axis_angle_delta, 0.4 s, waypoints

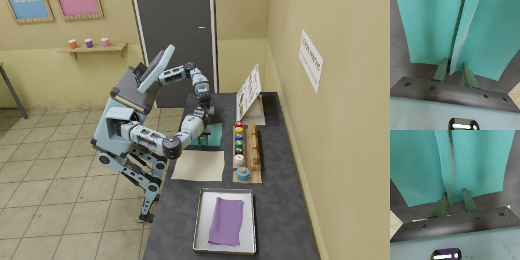R 500 -110 14, 0 0 -100, 100 0 0, 34. L 505 105 14, 0 0 -100, -100 0 0, 34. Base. Camera 707 -1500 1112, -14 80 -58, 99 12 -9

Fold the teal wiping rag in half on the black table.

right position: 0.1 0.0 -0.4; rotation: -0.27 0.01 -0.96 0.5; gripper: 2.8
left position: 0.1 0.0 -0.4; rotation: 0.98 -0.19 0.05 0.1; gripper: 2.8
base: 0.0 0.0 0.0
